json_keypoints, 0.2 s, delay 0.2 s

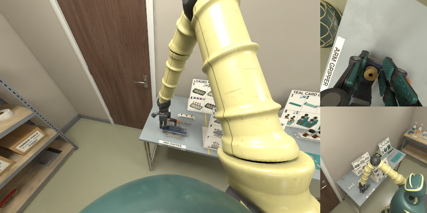R 616 -169 84, 1 -1 -100, 94 -33 2, 32. Camera 130 -21 749, 71 -18 -68, -24 -97 0
{"arm": {"points": [614.6, -167.7, 204.3, 591.8, -160.1, 83.9, 640.6, -177.2, 84.7]}}

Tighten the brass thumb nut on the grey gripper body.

{"arm": {"points": [604.5, -167.5, 203.9, 581.1, -176.5, 83.7, 630.0, -159.4, 84.1]}}
